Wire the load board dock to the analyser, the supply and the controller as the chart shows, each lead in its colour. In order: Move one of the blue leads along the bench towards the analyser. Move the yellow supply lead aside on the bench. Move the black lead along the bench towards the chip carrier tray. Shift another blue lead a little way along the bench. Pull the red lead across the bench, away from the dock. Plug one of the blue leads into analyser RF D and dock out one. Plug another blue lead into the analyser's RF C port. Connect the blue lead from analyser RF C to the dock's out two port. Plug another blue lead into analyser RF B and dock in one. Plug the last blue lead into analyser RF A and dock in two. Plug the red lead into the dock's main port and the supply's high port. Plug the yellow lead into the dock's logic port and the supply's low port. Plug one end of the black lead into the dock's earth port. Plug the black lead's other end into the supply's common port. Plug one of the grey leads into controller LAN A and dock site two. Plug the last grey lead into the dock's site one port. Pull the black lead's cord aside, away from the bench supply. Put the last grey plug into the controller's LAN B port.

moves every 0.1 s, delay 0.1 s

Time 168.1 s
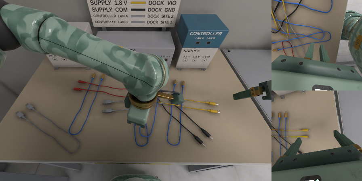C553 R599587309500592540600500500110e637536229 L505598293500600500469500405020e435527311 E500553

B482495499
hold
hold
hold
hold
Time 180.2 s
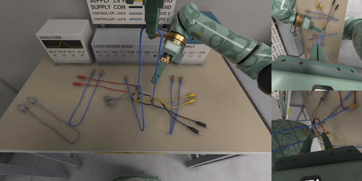C553 R516581321455568442517570569036e589555301 L509531311509596526470527408002e432488293 E500554

R495508489500499500500
R493510487
R492512486
R493512486
R493512486
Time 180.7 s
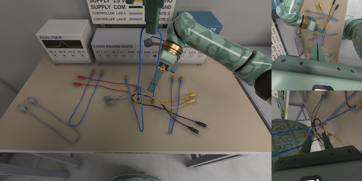C553 R513587315456568442517570569036e589559299 L509531311509596526470527408002e432488293 E500554

R494511488
R494509490
R496506494
R498503496
hold
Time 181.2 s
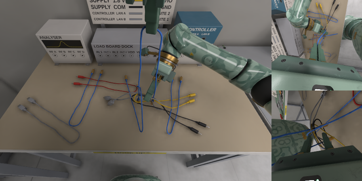C553 R510591310456568442517570569036e589564298 L509531311509596526470527408002e432488293 E500554

hold
R500499500500500500464
hold
hold
hold
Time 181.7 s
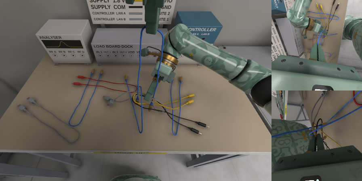C553 R510592310456568442517570569005e590564297 L509531311509596526470527408002e432488293 E500554

hold
hold
hold
hold
hold
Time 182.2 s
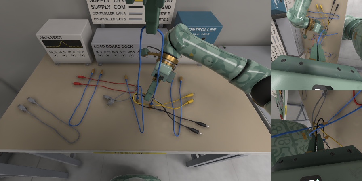C553 R510592310456568442517570569005e589564297 L509531311509596526470527408002e432488293 E500554

hold
hold
hold
hold
R500502499 L500497499501500500500
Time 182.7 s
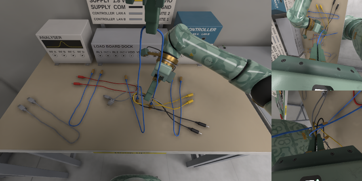C553 R510591310456568442517570569005e589564297 L509531311509596526470527408002e432488293 E500554

R499504499 L501495499502500500500
R499506499 L501494499503500499500
R499506500 L501494499503500499500
R499506500 L500494499502500499500
R500506499 L500494499502500500500
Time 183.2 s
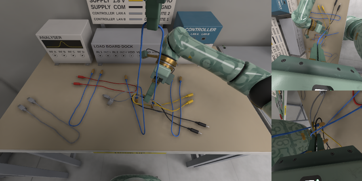C553 R509594310455568442517570569005e589566297 L509528311510595529471531410002e432487292 E500554

R500506499 L501493500502500499500
R500505499 L501493499503500499500
R499506500 L501493499503500499500
R499506500 L500493499503500499500
R499506499 L500494500502500499500
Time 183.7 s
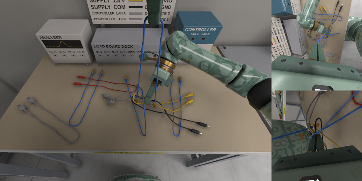C553 R509597310455568441517571569005e589567297 L510525311511594533471535411002e431485291 E500554

R499506499 L501494500502500499500
R499507499 L501493499503500499500
R499506499 L501493499
R499505499 L500494499502500500500
R499505500 L500494499503500500500
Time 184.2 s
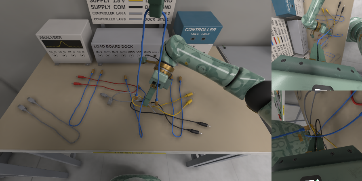C553 R509600310456568442517570569005e588569296 L510523311512592537472539412002e431484290 E500554

R499505500 L501494499503500499500
R499505499 L501494499502500499500
R500506499 L501494500502500499500
R500506499 L500494500503500499500
R499505500 L500494499503500499500
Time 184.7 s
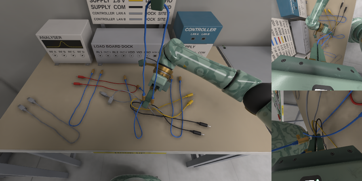C553 R509604310455568442517570569005e587571295 L511520311514590541472543414002e431482288 E500554

R499505500 L500494499
R499505499 L501494499502500499500
R499506499 L501494500503500499500
R499505499 L501494500503500500500
R500505499 L500494499502500500500
